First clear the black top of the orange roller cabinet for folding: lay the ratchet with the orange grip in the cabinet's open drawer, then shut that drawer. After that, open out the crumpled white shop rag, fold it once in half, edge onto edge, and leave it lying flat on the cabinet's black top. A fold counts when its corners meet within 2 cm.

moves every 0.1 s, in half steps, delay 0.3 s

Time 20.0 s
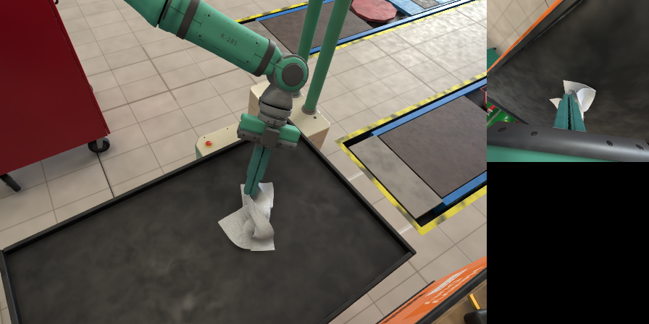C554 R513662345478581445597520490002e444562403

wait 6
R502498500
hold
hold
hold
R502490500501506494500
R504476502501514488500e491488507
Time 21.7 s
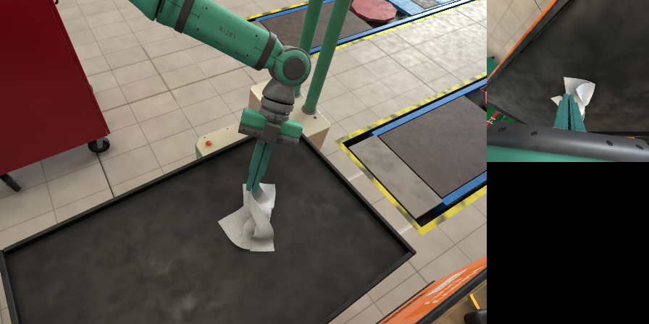C554 R515654346480584449597508476002e441559406

R524430505504544464500e485492510
R532432506504544464500e491492507
R536434504504546464500e496494504
R542434505504546464500e500494502
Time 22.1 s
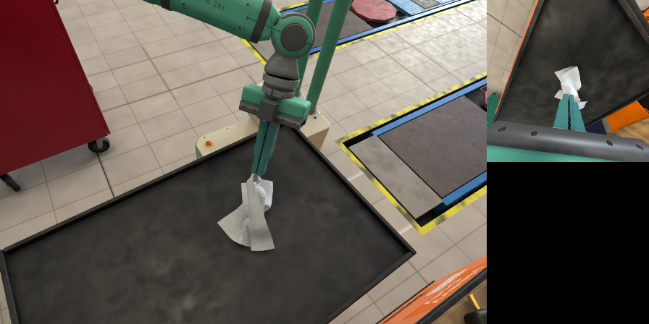C554 R518639347488590458583485446002e436557409

R546434503502544464500e502494500
R548434504502544464500e504494500
R548436502504544462500e504494498
R548436502504544462500
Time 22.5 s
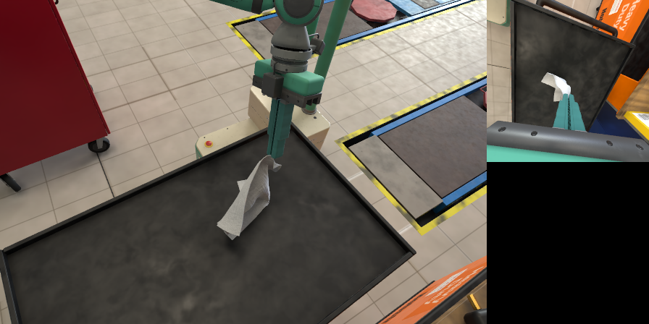C554 R527624348500593462552468421002e436556409

R548436504504544464500
R552438506504544464500
R554442506502544464500e510490499
R557446511502544462500e512488497
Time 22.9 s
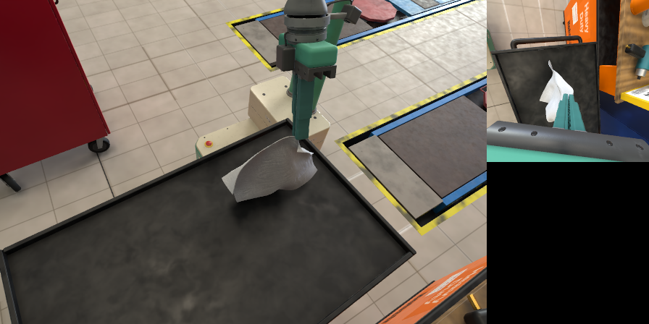C554 R537610349513592463513461409002e438554409

R563448515504544462500e519488496
R576452523504544462500e531486492
R587454530504544464500e542482487
R596458537502544464500e552480486
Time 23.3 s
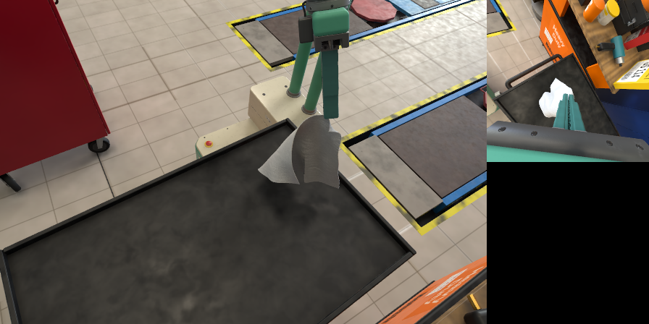C554 R549597351525588459472466410002e441552408

R596466539502544464500e560486483
R592470539504542464500e568516472
R584472538504540466500e572520472
R565480530503530474500e556506482
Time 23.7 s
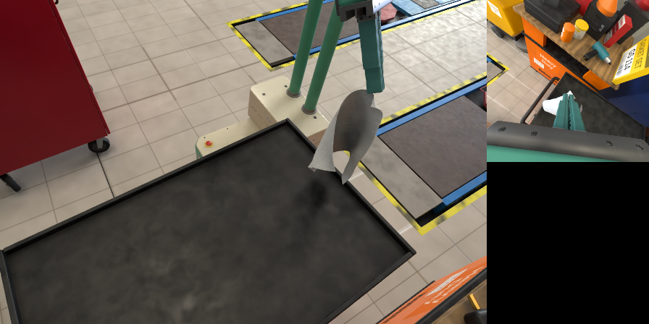C554 R569588358533581451437481425002e453548404

R542486519502520482500e537494492
R519494508
R509498505
R502500500
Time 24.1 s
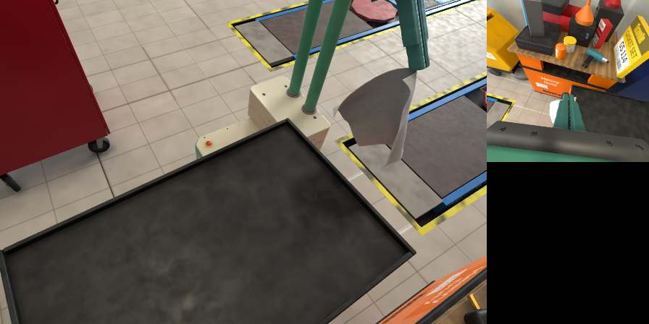C554 R585583365536575444417498444002e465549400

hold
hold
hold
hold
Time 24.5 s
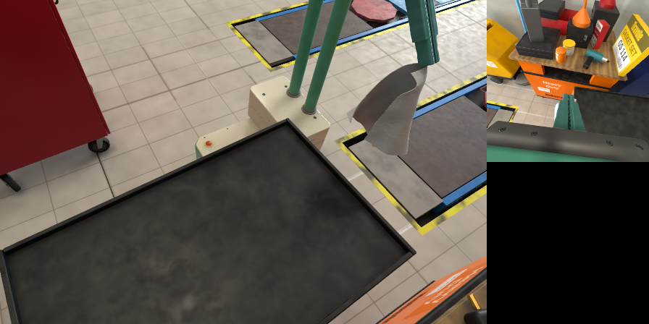C554 R587582366537574444416500445002e466549400

hold
hold
hold
R500500500500502500500
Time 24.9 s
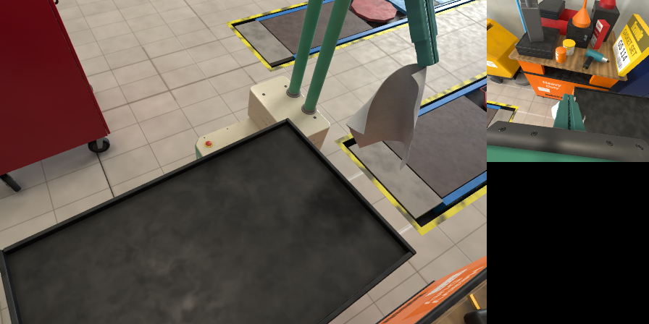C554 R587582366537574444416500445002e466549400

hold
hold
hold
hold
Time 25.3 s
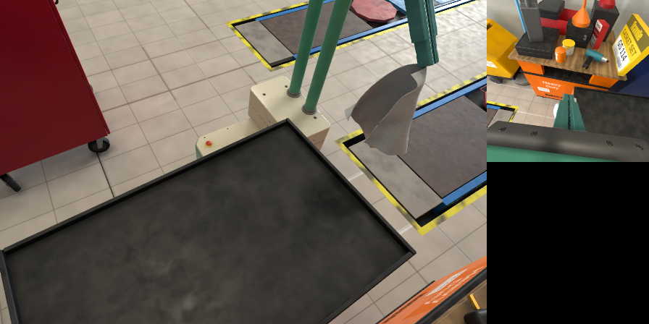C554 R587583366536574444416500446002e466549400

hold
hold
hold
hold
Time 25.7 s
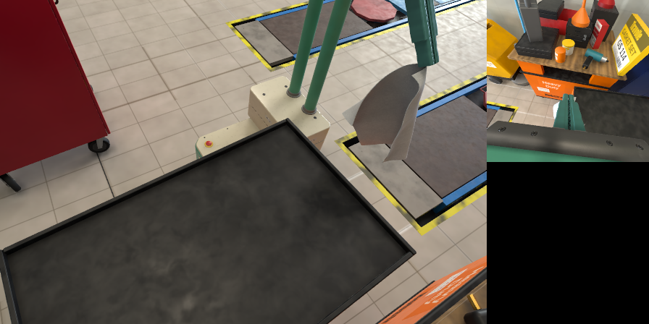C554 R587583366536574444416500446002e466549400

hold
hold
hold
hold
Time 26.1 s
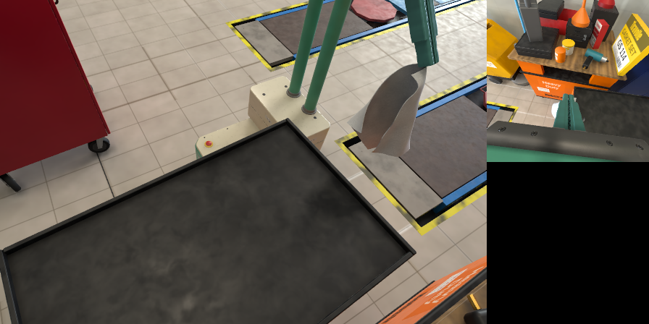C554 R587583366536574444416500446002e466549400

R498498500
R498500500500500500500
R498500500
R498500498
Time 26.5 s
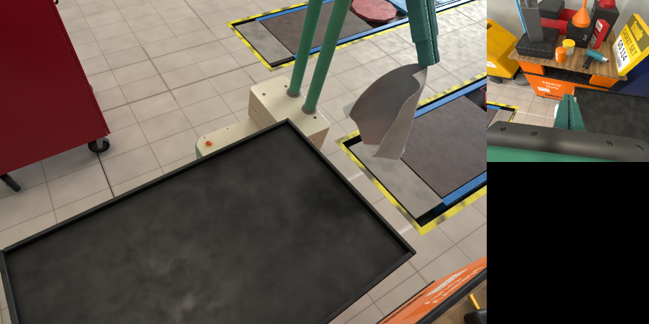C554 R587583366536574444416500446002e467549400

hold
hold
hold
hold
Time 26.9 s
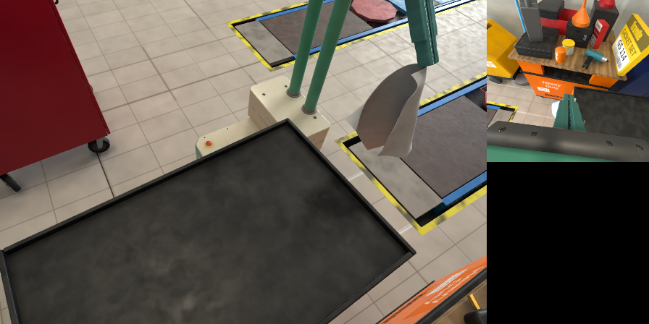C554 R587583366536574444416500446002e466549400

hold
hold
hold
hold
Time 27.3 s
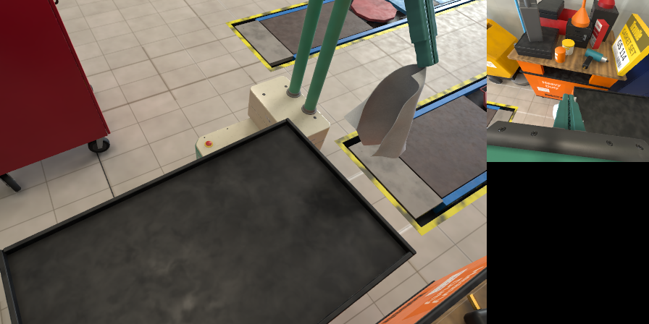C554 R587583366536574444416500446002e466549400

hold
hold
hold
hold
